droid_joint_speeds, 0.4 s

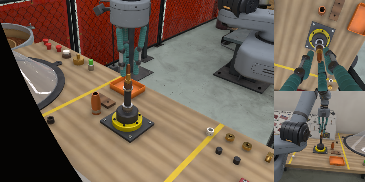R joints -13 -50 36 80 -21 76 170, 403 410 208, -1 0 -100, 78 -63 -1, 28. Torso joints 782. Base. Camera 55 963 558, 42 -73 -55, -85 -52 4

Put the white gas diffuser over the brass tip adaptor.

[0.25, -0.44, -0.51, 0.50, 0.12, -0.37, -0.10, 0.71, 0.000, 0.000, 0.000, 0.000]
